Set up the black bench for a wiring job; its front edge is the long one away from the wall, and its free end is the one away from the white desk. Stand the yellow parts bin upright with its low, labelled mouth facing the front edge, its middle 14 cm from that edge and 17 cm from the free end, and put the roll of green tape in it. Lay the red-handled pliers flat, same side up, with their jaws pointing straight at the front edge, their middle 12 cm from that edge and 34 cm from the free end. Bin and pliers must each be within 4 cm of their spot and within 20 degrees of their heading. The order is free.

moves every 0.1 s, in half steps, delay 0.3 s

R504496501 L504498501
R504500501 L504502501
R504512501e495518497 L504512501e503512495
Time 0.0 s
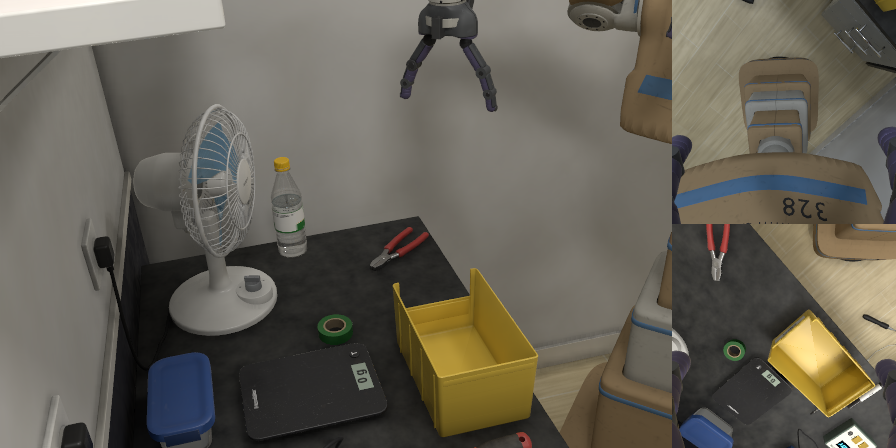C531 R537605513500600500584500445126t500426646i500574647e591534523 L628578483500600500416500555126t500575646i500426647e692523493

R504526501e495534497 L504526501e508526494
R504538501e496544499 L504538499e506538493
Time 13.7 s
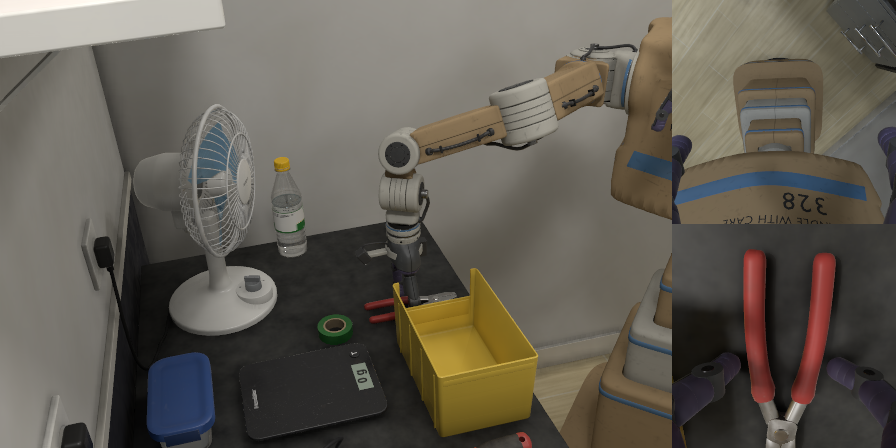C531 R517703511500600500481500598061t500461646i500539646e567612511 L628614483500600500416500555126t500575646i500426647e696556489

R504494501t500507500i500490500
R504476501t500508499i500488499
R502452500t500498500i500501500
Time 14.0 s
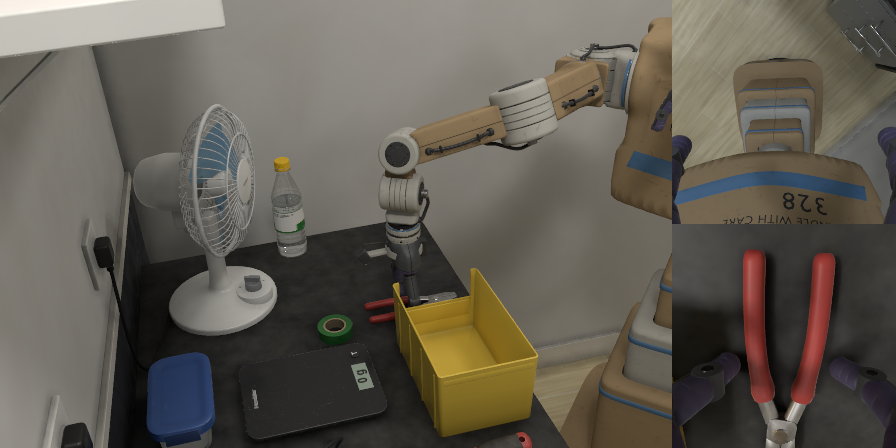C531 R517703511500600500481500598063t500461646i500540646e567612511 L628614483500600500416500555126t500575646i500426647e696556489

R502424500e501444513
R503510503e493510503
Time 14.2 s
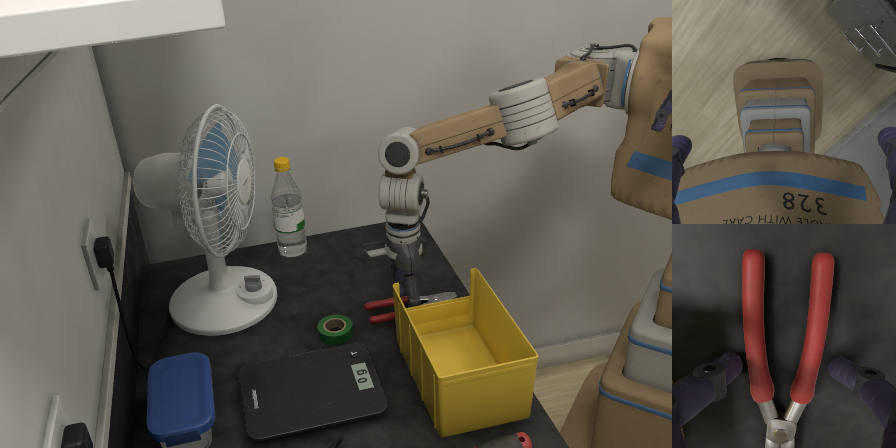C531 R517703511500600501481499598060t500462646i500539646e568612511 L628614483500600500416500555126t500575646i500426647e696556489

hold
Rt500499500
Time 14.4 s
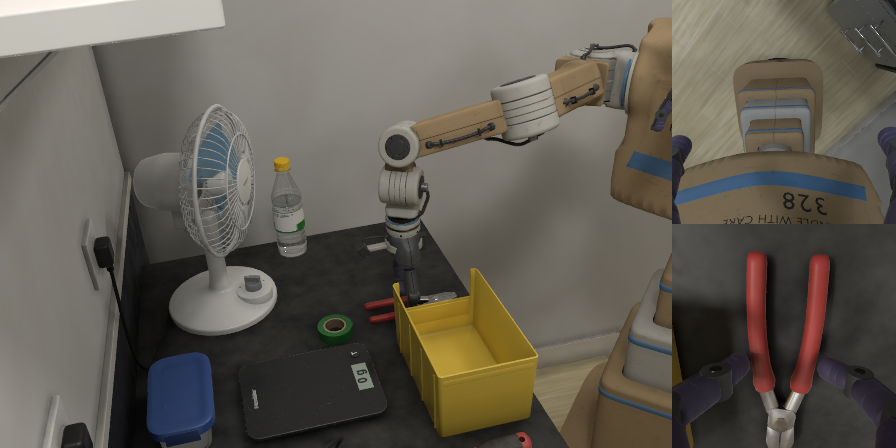C531 R517700511500600500481500598047t500468645i500531646e568609511 L628614483500600500416500555126t500575646i500426647e696556489

hold
hold
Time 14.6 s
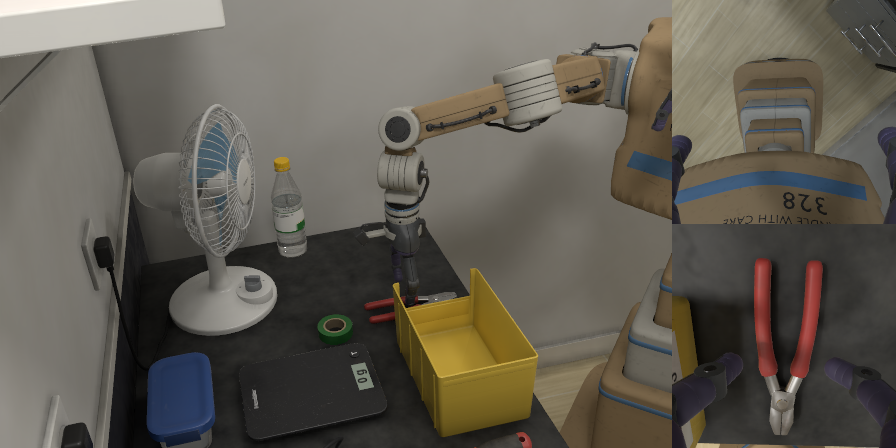C531 R517697511499600500481500598058t500462646i500537646e568607511 L629613483500600500416500555126t500575646i500426647e696556489

R504474501
R504448501e503462507
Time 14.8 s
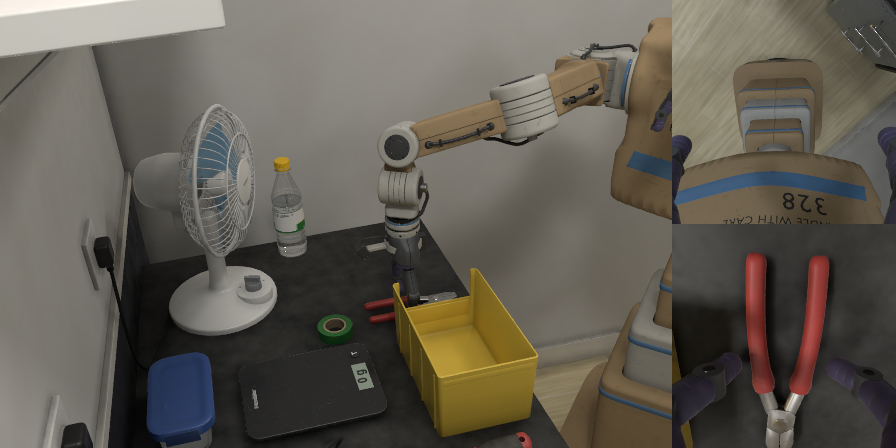C531 R517700511500600500481500598059t500462646i500538646e568610511 L628614483500600500416500555126t500575646i500426647e696556489

R504418501e505434515
R503396497500496500500e509420523
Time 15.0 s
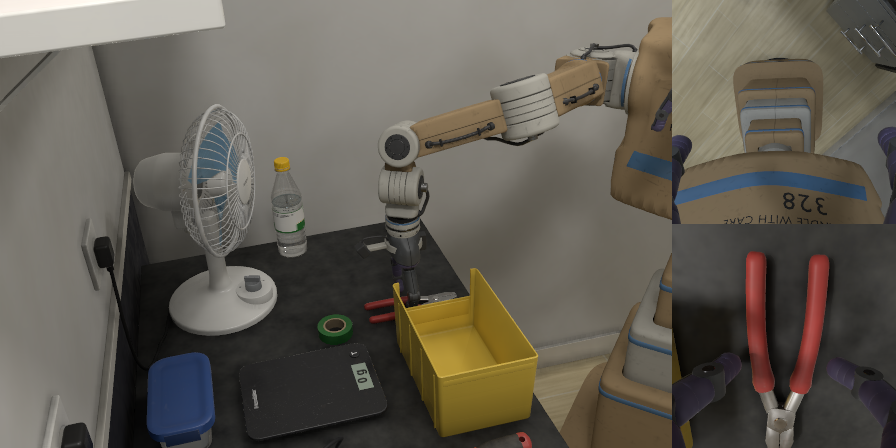C531 R517700511500600500481500598060t500462646i500538646e568610511 L628614483500600500416500555126t500575646i500426647e696556489

R504388482496482501500e508422529
R504398464491466502500e505432532
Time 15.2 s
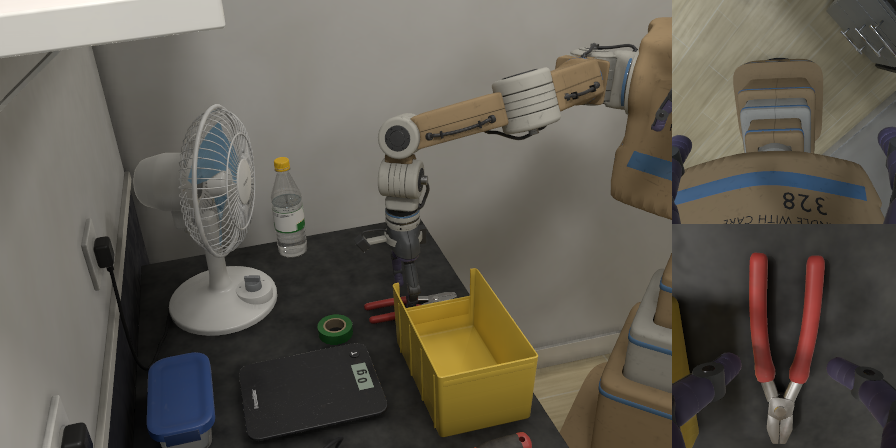C531 R517695511500600500481500598060t500462646i500538646e569606511 L628614483500600500416500555126t500575646i500426647e696556489

R503422445487448503500e501452529
R504450429482434506500e493478519
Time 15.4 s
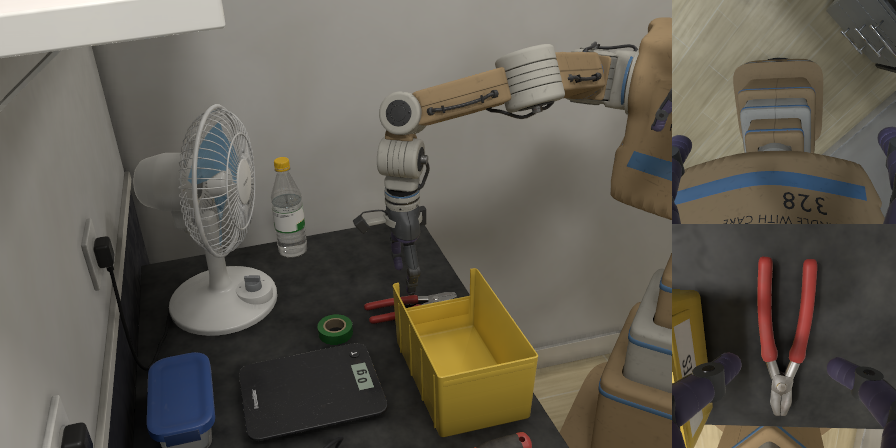C531 R517684511499600500480500598060t500462646i500538646e570597513 L628614483500600500416500555126t500575646i500426647e696556489

R503470418479424510500
R503484418480424514500
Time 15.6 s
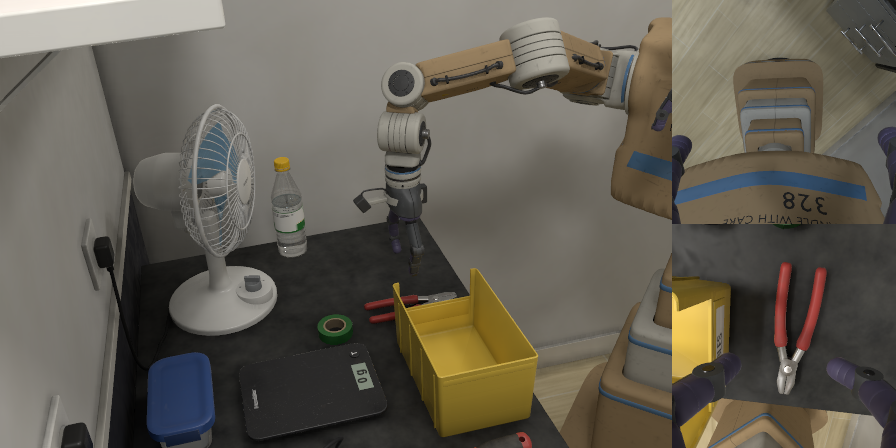C531 R517673507498600497468503595060t500462646i500538646e572589516 L628613483500600500416500555126t500575646i500426647e696556489

R505490417479422518500
R505490417479424520500
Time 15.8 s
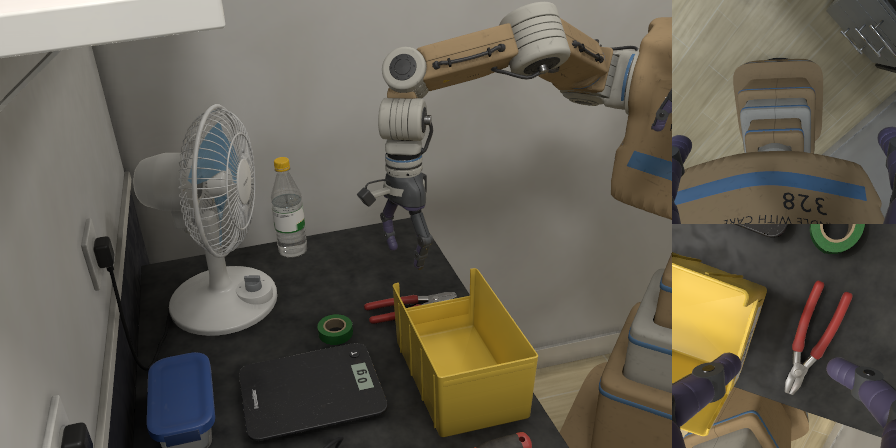C531 R517667499498599490445507583060t500462646i500538646e572586518 L628614483500600500416500555126t500575646i500426647e696556489

R503490417478424524500
R503494418480426526500
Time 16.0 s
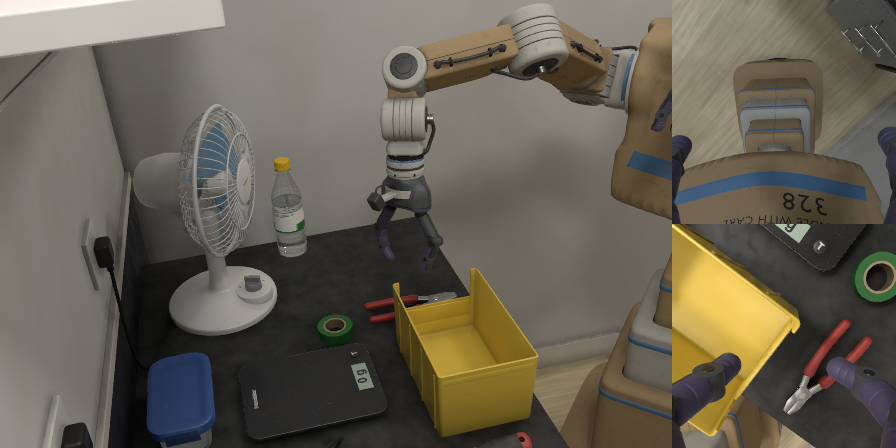C531 R517666490497598482423509564060t500462646i500538646e571587518 L628614483500600500416500555126t500575646i500426647e696556489

R504500429482436525500
R503508443484450523500
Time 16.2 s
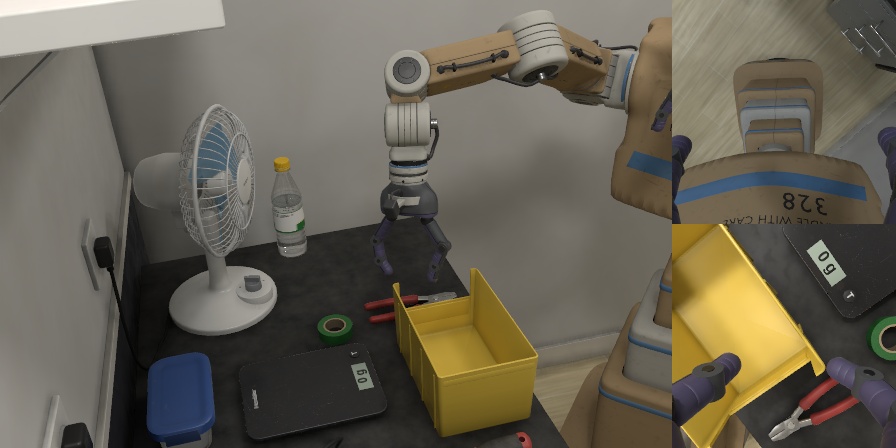C531 R517665480496597475408507539060t500462646i500538646e571589517 L628614483500600500416500555126t500575646i500426647e696556489

R503516462488468516500
R505518481494482509500
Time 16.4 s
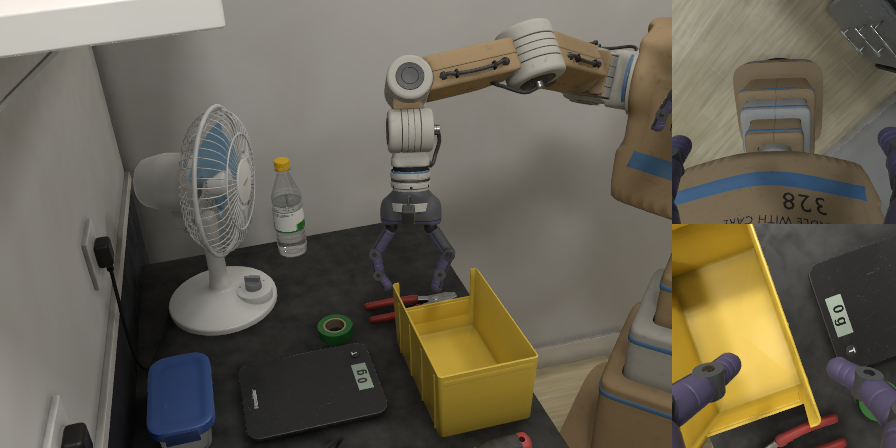C531 R517664471495594467401499511060t500462646i500538646e569592516 L628614483500600500416500555126t500575646i500426647e696556489

R503512495
hold
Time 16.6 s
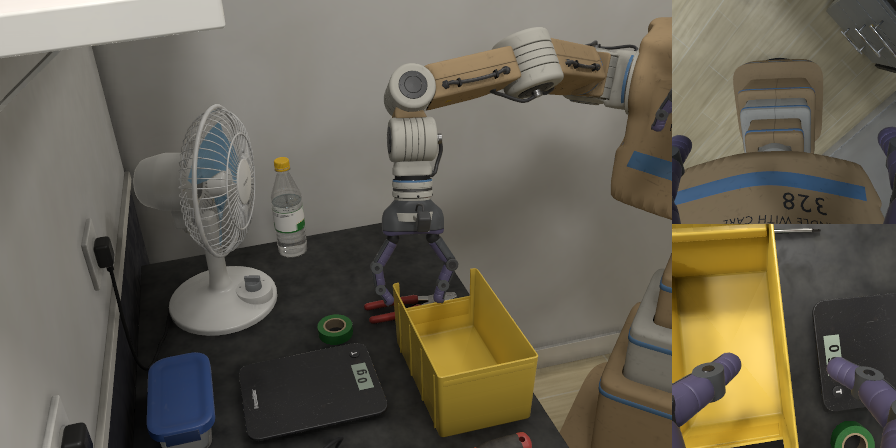C531 R517665466495592462400493495060t500462646i500538646e569595515 L628614483500600500416500555126t500575646i500426647e696556489

hold
hold
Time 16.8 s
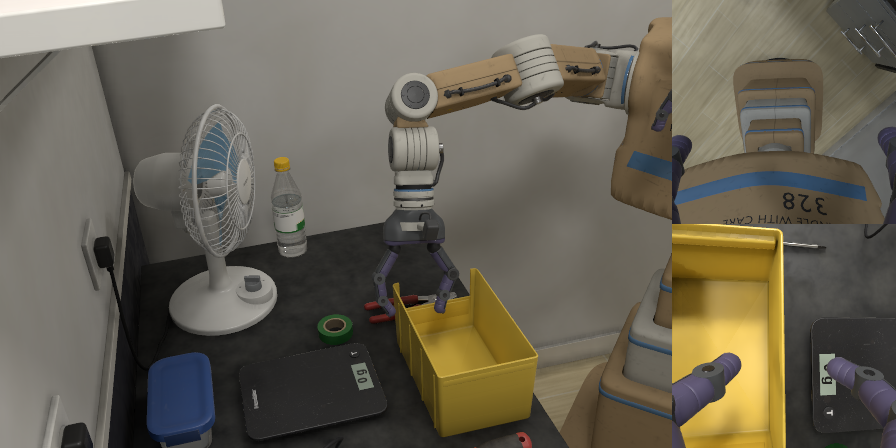C531 R517667461495591458402487484060t500462646i500538646e569597514 L628614483500600500416500555126t500575646i500426647e696556489

R504496501
R504500501t500506500i500494500
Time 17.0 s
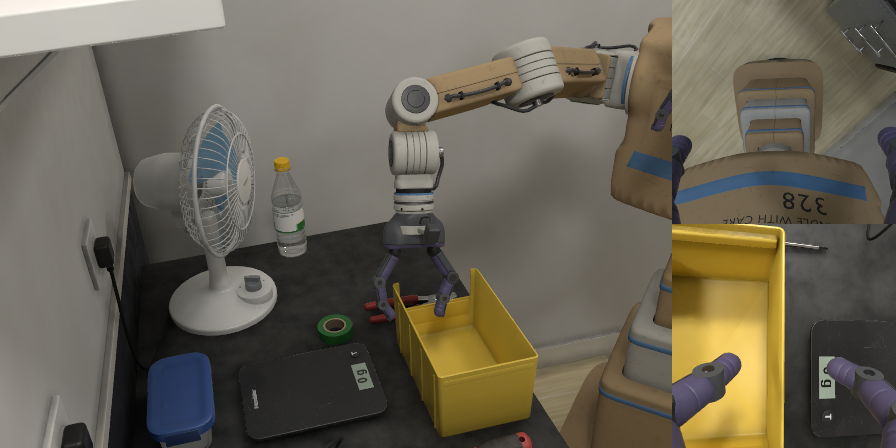C531 R517668461495591458402486483060t500462646i500538646e569597514 L628614483500600500416500555126t500575646i500426647e696556489

R502518500t500512500i500488500
R501540502t500512500
R500554502t500503500i500495500
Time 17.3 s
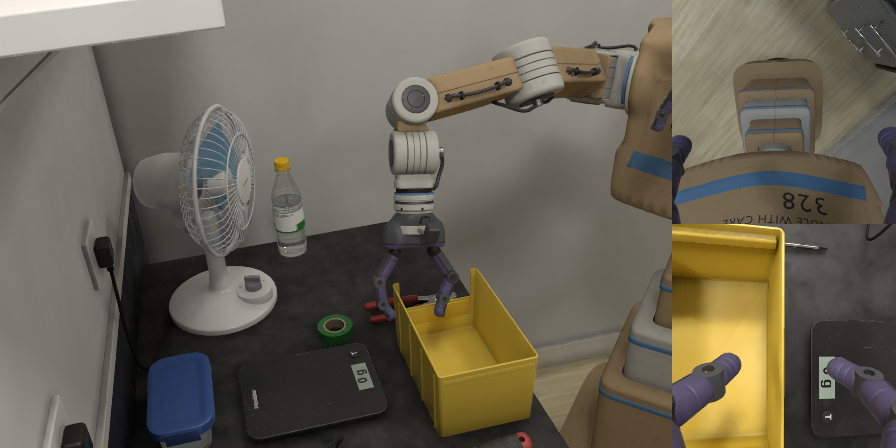C531 R517668461495590458402486483060t500462646i500538646e569597514 L628614483500600500416500555126t500575646i500426647e696556489

R502560500t500511497i500483496
R504550501t500503499i500496499
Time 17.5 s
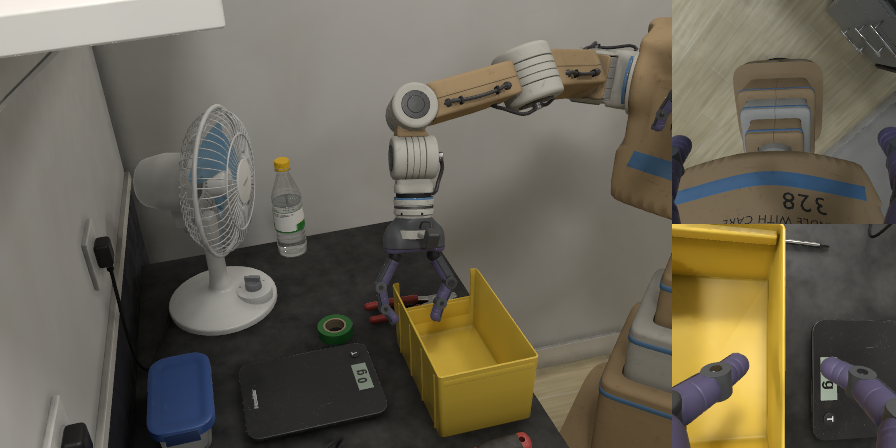C531 R517671461495591458402487483045t500470646i500531646e569599514 L628613483500600500416500555126t500575646i500426647e696556489

R503532503t500511497i500486496
R503512503t500496502i500505502
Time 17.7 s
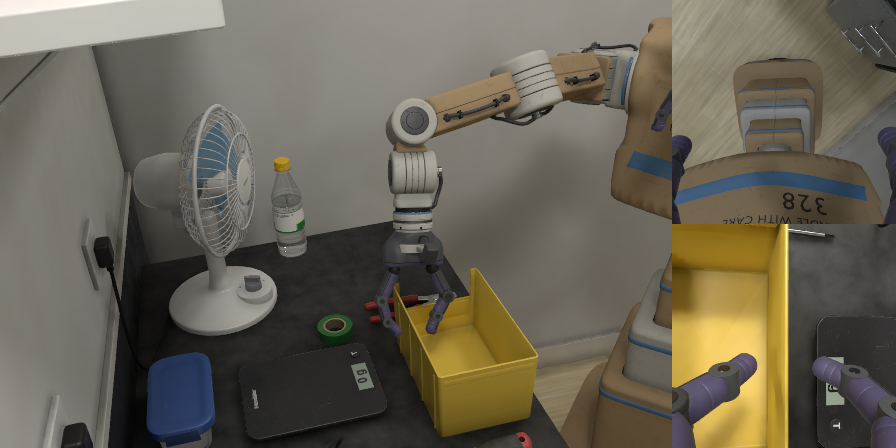C531 R517678461495591458402487483039t500472646i500528646e568602513 L628614483500600500416500555126t500575646i500426647e696556489

R504502501
hold
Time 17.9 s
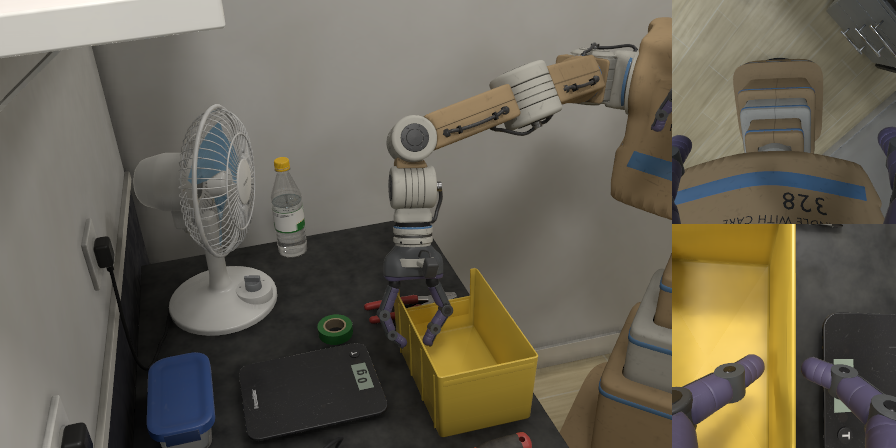C531 R517683461495591458402487483026t500478644i500520645e568606512 L628614483500600500416500555126t500575646i500426647e696556489

hold
Rt500505500i500496500
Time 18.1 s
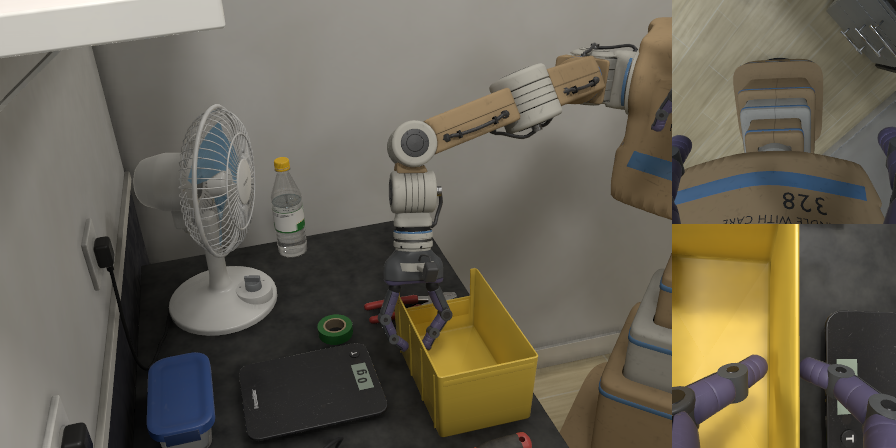C531 R517684461495591458402487483020t500480644i500517644e568607511 L628614483500600500416500555126t500575646i500426647e696556489

hold
Rt500505500
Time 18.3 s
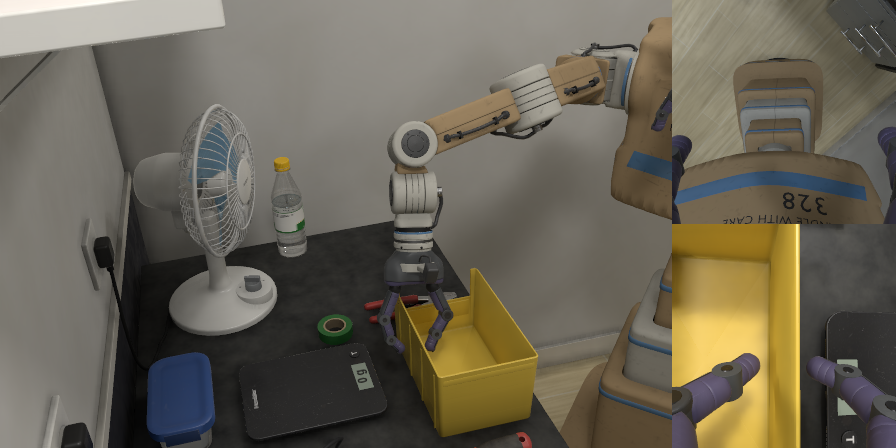C531 R517685461495591458402487483033t500475646i500524646e568607511 L628613483500600500416500555126t500575646i500426647e696556489

Rt500505500i500496500
Rt500505500i500496500
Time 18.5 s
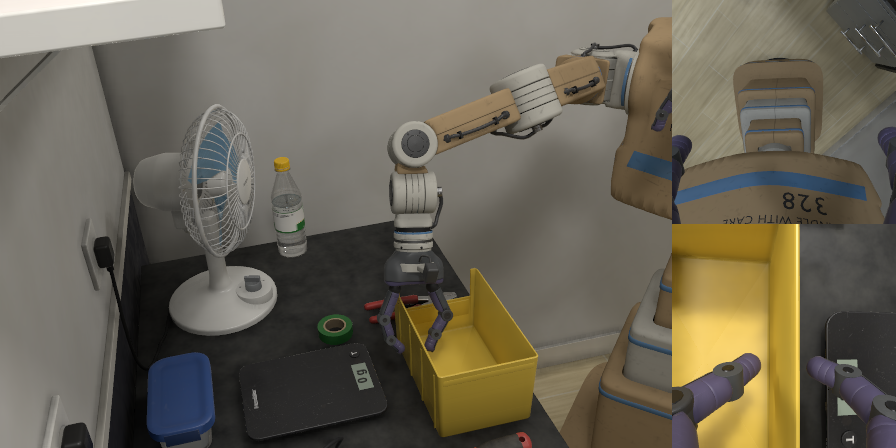C531 R517685461495591458402487483029t500477646i500522646e568607511 L628614483500600500416500555126t500575646i500426647e696556489

Rt500505500i500496501
Rt500505500i500496500
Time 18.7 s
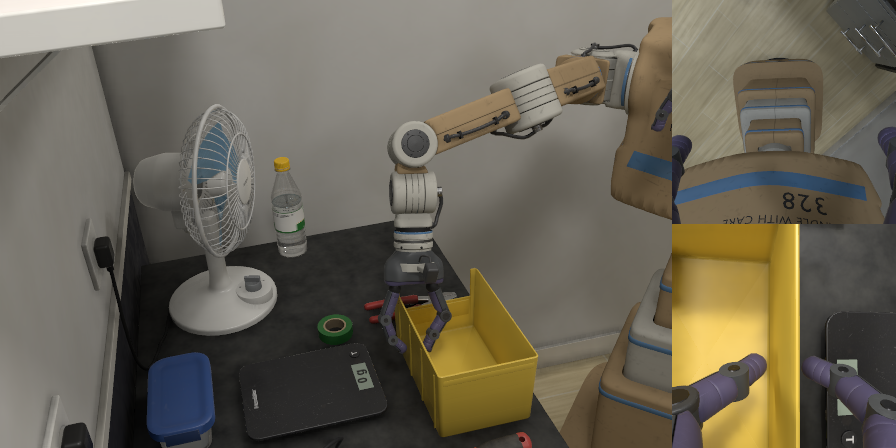C531 R517685461495591458402486483023t500480646i500520646e568607511 L628614483500600500416500555126t500575646i500426647e696556489

Rt500505500i500495500
Rt500505500i500495500
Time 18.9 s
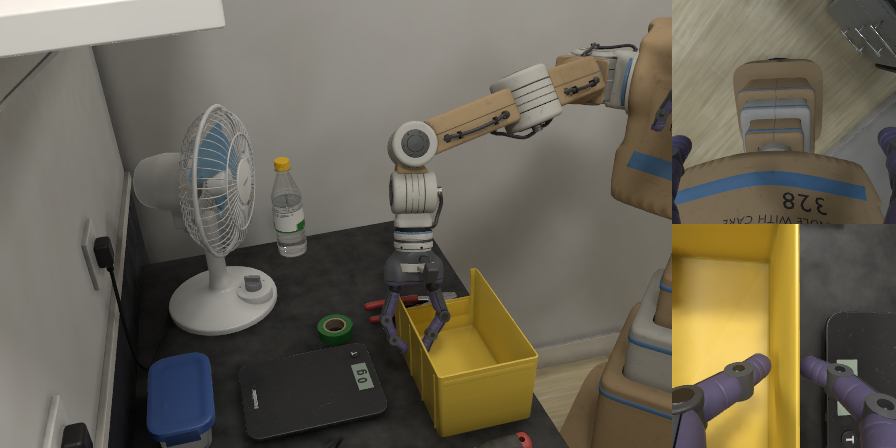C531 R517685461495591458402486483017t500484646i500518646e568607511 L628614483500600500416500555126t500575646i500426647e696556489

Rt500505500i500495500
Rt500505500i500495500
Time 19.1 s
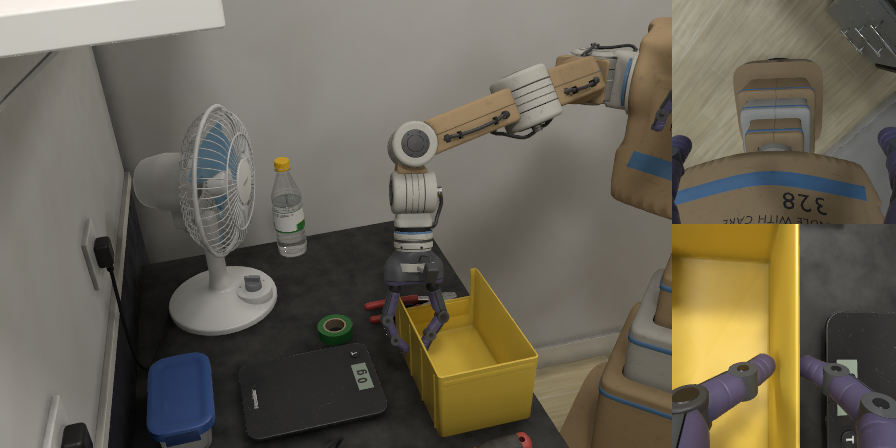C531 R517685461495591458402486483012t500487646i500515647e568607511 L628614483500600500416500555126t500575646i500426647e696556489

R503496503t500500499i500495500
Rt500499500i500495500
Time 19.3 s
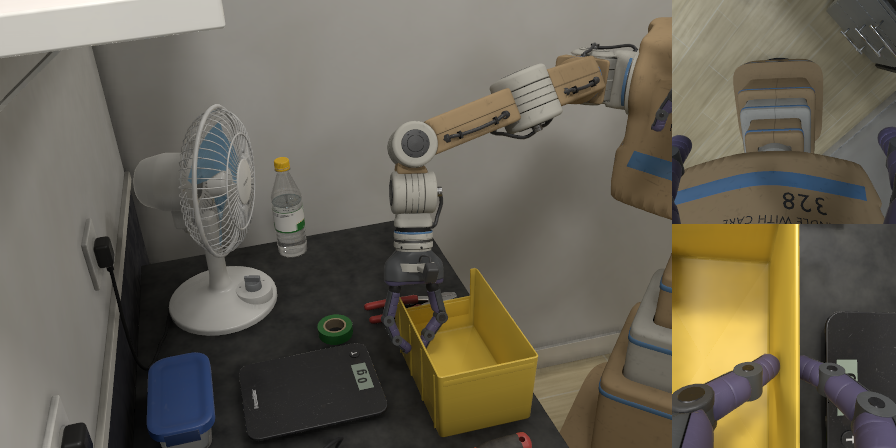C531 R517685461495591458402486483006t500490646i500512647e568607511 L628614483500600500416500555126t500575646i500426647e696556489

Rt500506498i500494497
Rt500516493i500481489
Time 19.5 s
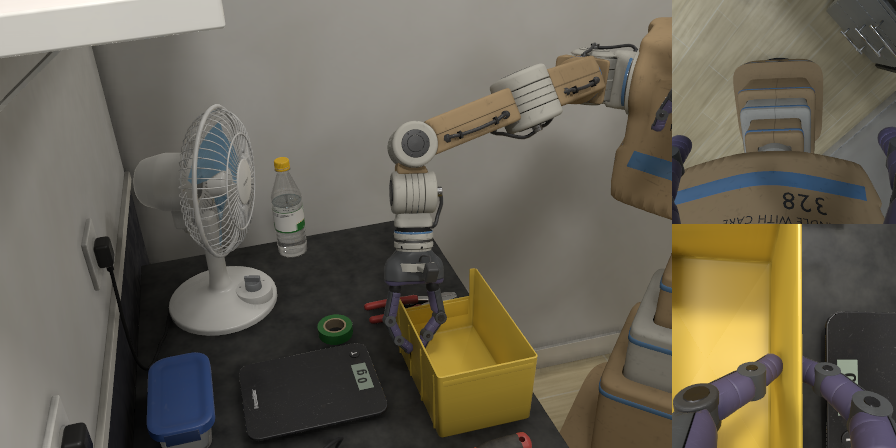C531 R517685461495591458402487483002t500492646i500510647e568607511 L628614483500600500416500555126t500575646i500426647e696556489

Rt500524487i500469480
Rt500524486i500466477
hold
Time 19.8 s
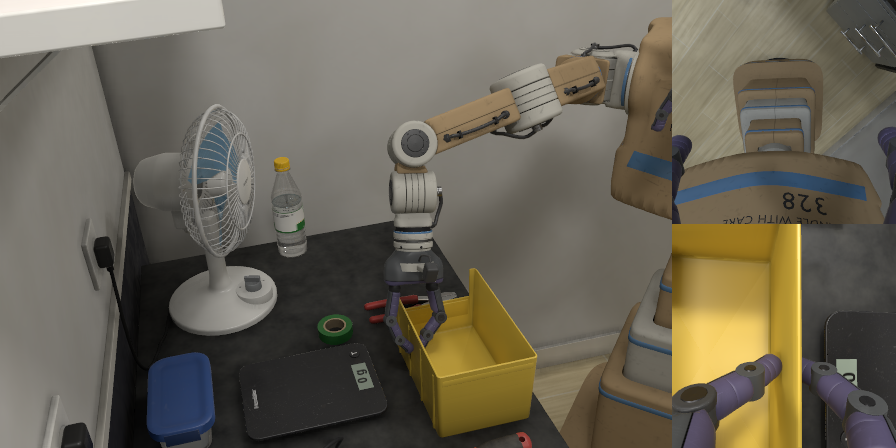C531 R517684461495590458402486483000t500491646i500508647e568607511 L628614483500600500416500555126t500575646i500426647e696556489

Ri500466477
R504494501
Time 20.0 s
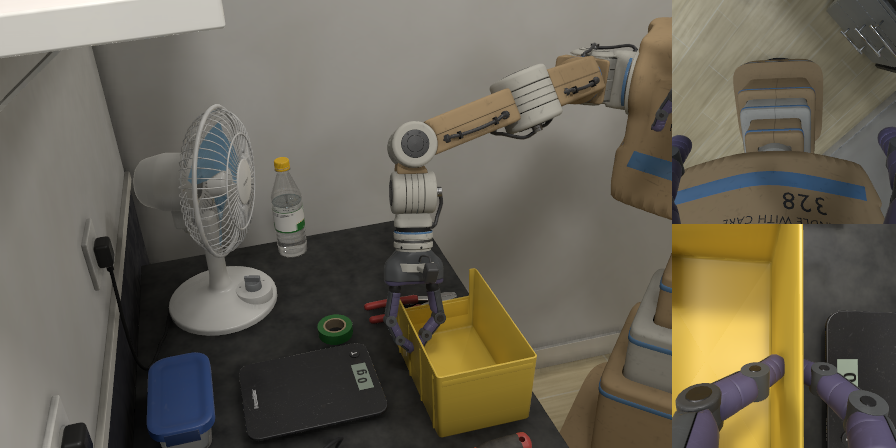C531 R517685461495591458402487483000t500495645i500508646e568607511 L628614483500600500416500555126t500575646i500426647e696556489

Re494492507
R503494503
R505494503
hold
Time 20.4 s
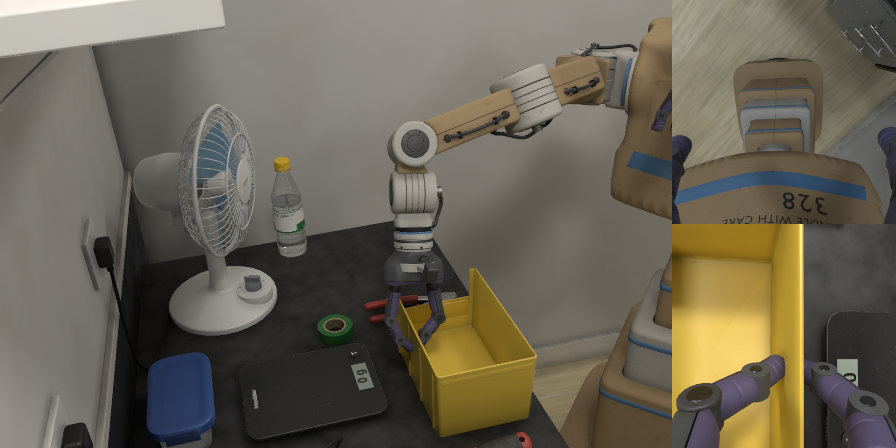C531 R517685461495591458402486483000t500495645i500508646e568607511 L628614483500600500416500555126t500575646i500426647e696556489

hold
R504478501
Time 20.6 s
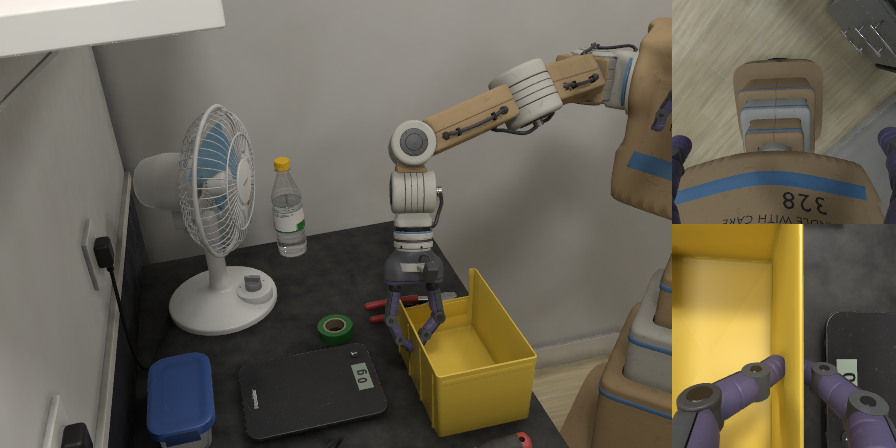C531 R517684461495591458402486483000t500495645i500508646e568605512 L628614483500600500416500555126t500575646i500426647e696556489

R504456501
R504430501
R505414503
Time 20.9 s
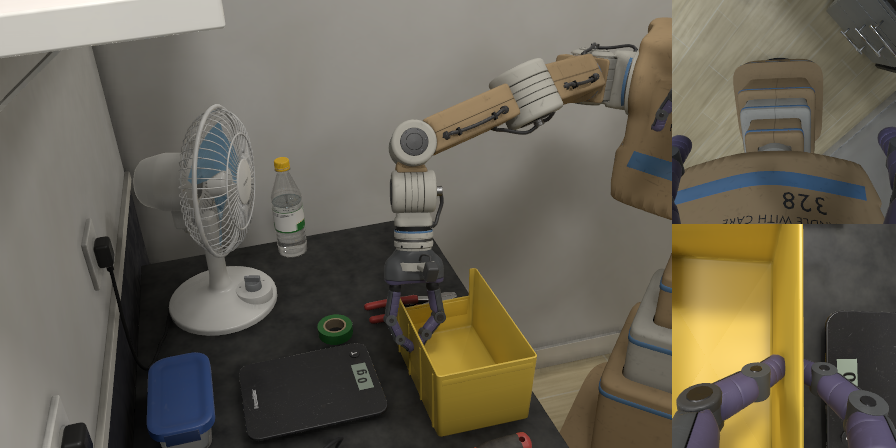C531 R517684461495591458402486483000t500495645i500508646e568605512 L628614483500600500416500555126t500575646i500426647e696556489

R503416503
R504424501t500524485i500467479
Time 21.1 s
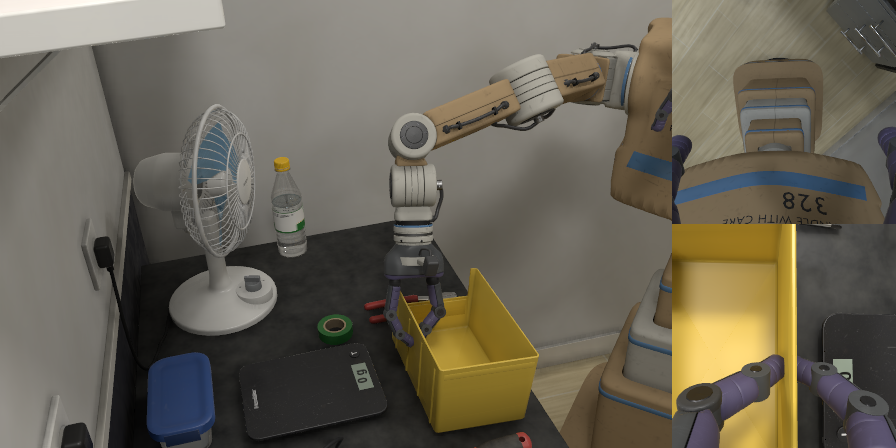C531 R517680461495590458402486484000t500494645i500507646e568603512 L628614483500600500416500555126t500575646i500426647e696556489

R506444501
R505460503
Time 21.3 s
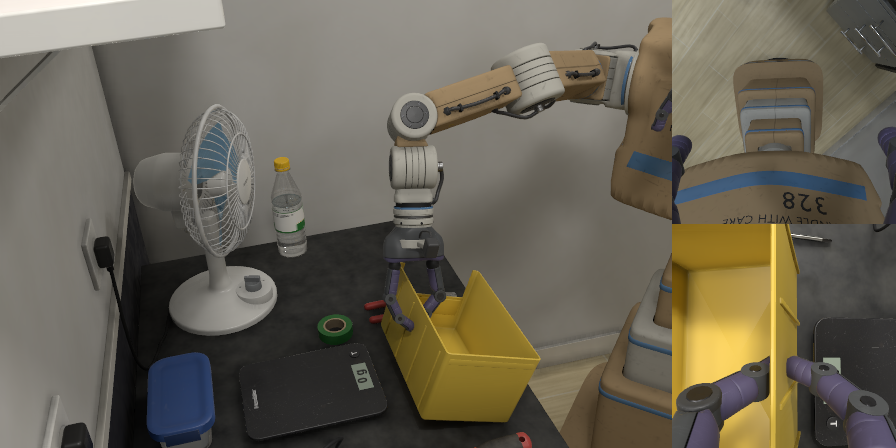C531 R517672461494590458402486484000t500494646i500507645e569598514 L628614483500600500416500555126t500575646i500426647e696556489

R505478503
hold
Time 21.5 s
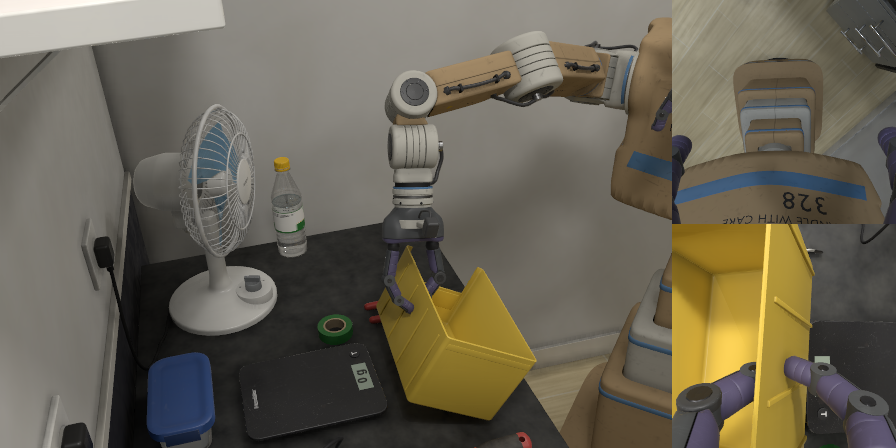C531 R517664461494590458402486484000t500493646i500506645e568595516 L628614483500600500416500555126t500575646i500426647e696556489

R505496503
Rt500526484i500468480
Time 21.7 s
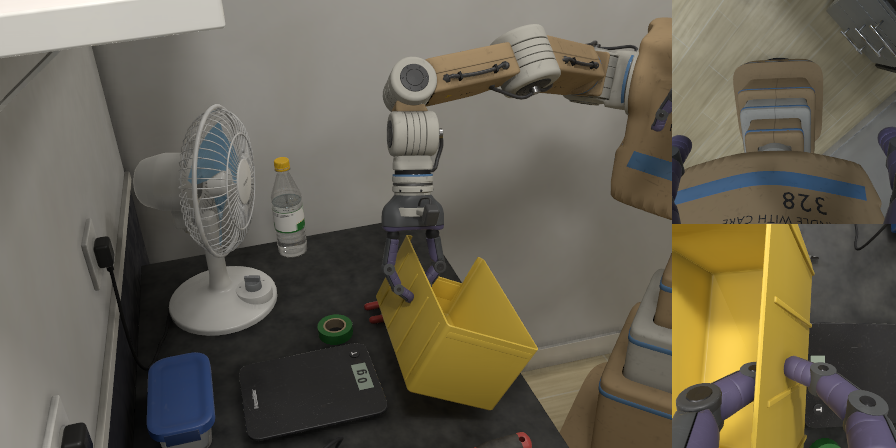C531 R517660461494591458402486484000t500493646i500506645e568593517 L628614483500600500416500555126t500575646i500426647e696556489

hold
hold
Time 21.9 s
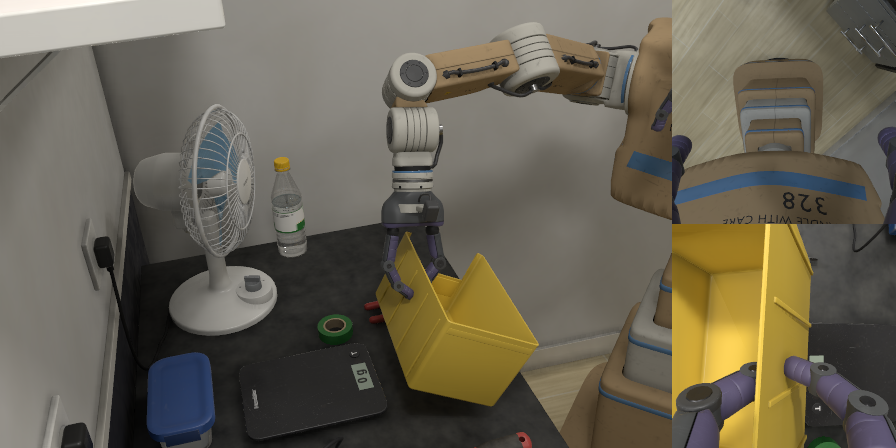C531 R517659461494591458402486484000t500493646i500506645e568593517 L628614483500600500416500555126t500575646i500426647e696556489

R507496504
R507498504
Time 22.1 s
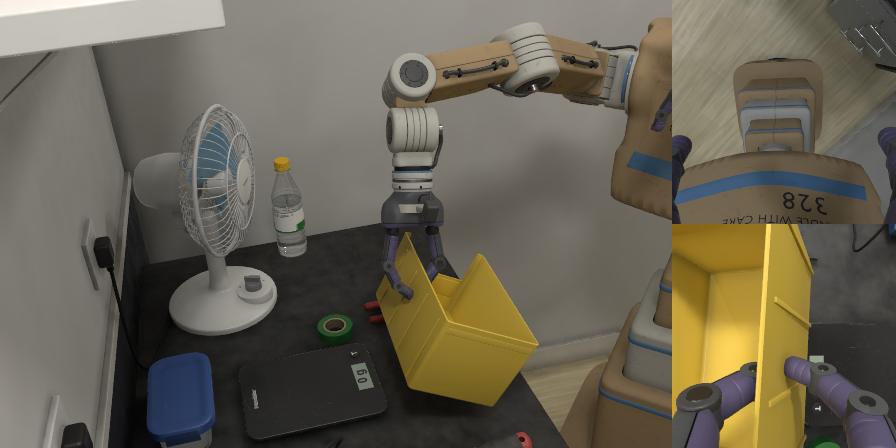C531 R517659461494591458402486483000t500493646i500507645e568593517 L628614483500600500416500555126t500575646i500426647e696556489

hold
hold
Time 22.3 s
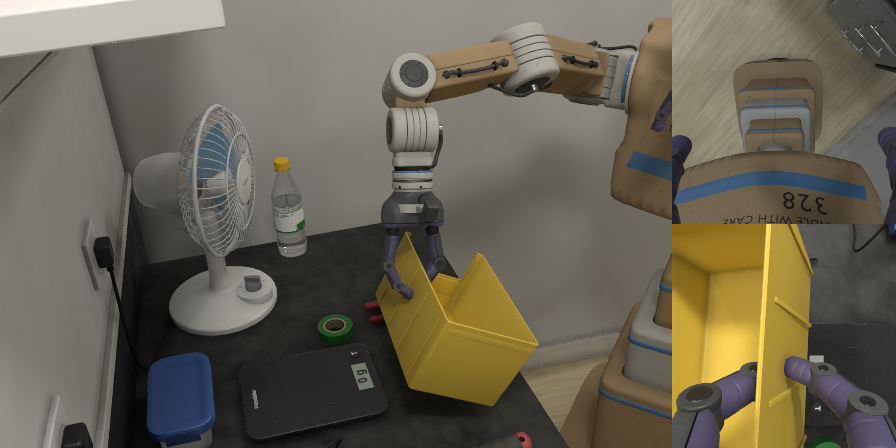C531 R517659461494590458402486483000t500493646i500507645e568593517 L628614483500600500416500555126t500575646i500426647e696556489

hold
R503498521499506496500
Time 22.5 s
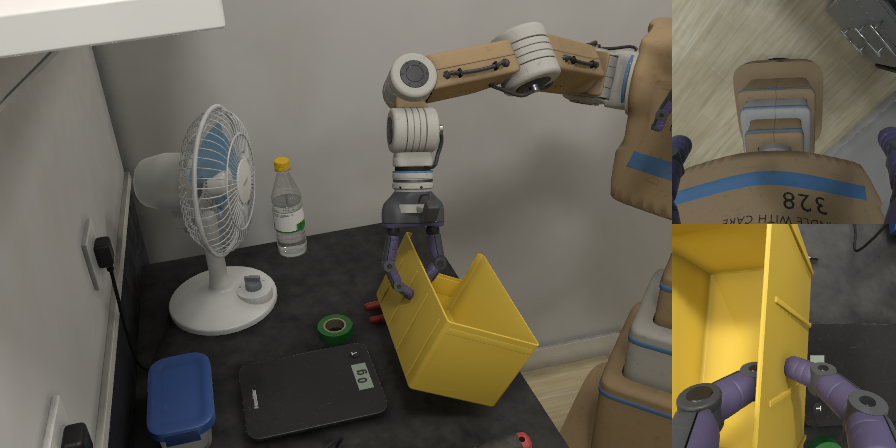C531 R517659461494590458402486483000t500493646i500507645e568593517 L628614483500600500416500555126t500575646i500426647e696556489

R500500543499516494500
R497502567502524490500t500526483i500469481e516476504
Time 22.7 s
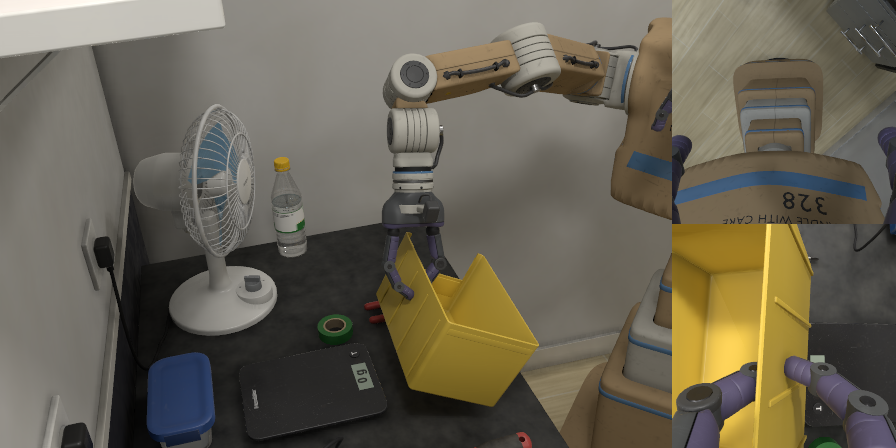C531 R517659461494590458402486483000t500493646i500507645e568593517 L628614483500600500416500555126t500575646i500426647e696556489

R495504583503530488500e510472511
R493506591501534488500e505472515
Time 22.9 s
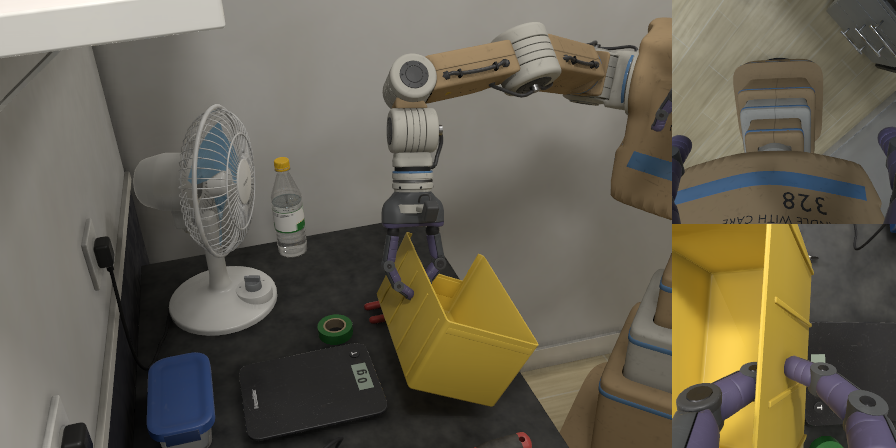C531 R517660463494590458402487485000t500493646i500507645e569592517 L628614483500600500416500555126t500575646i500426647e696556489

R493508593501536488500e497474520
R492508595499536485500e492478525
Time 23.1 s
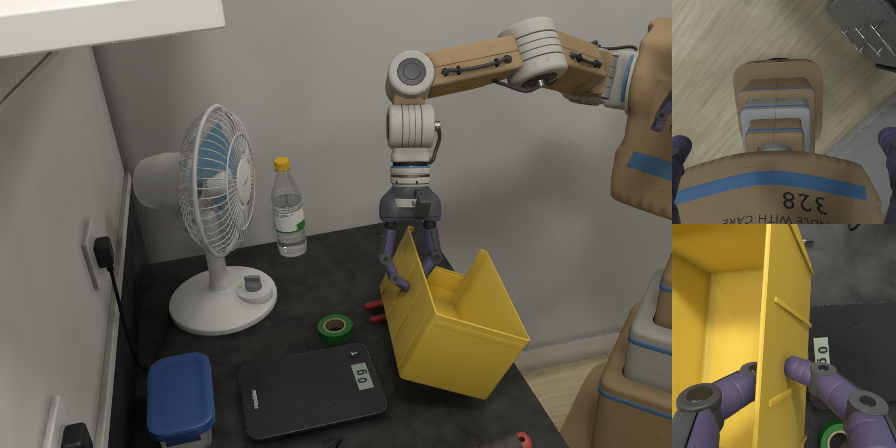C531 R516660469493591458401490494000t500493646i500507645e571589516 L628614483500600500416500555126t500575646i500426647e696556489

R493506593499536485500e484486525
R490506594499536487500e480490526
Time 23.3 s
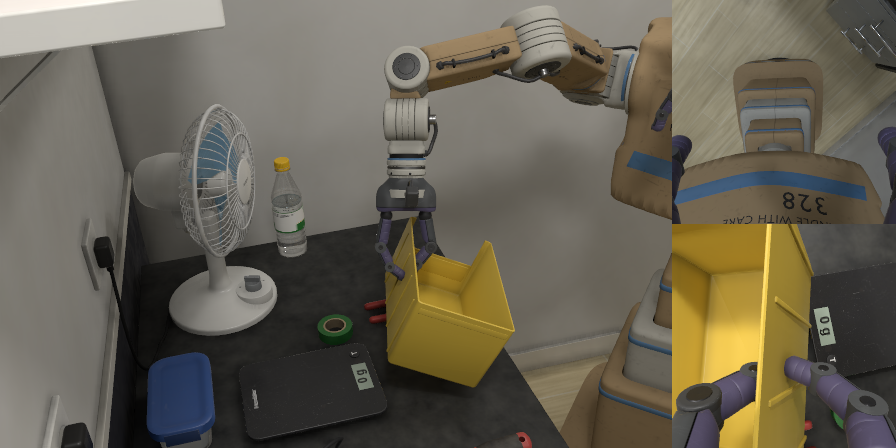C531 R515661479492591459400494507000t500493646i500507645e572586518 L628614483500600500416500555126t500575646i500426647e696556489

R493506591497534487500e477492529
R493506593495536486500e473490537
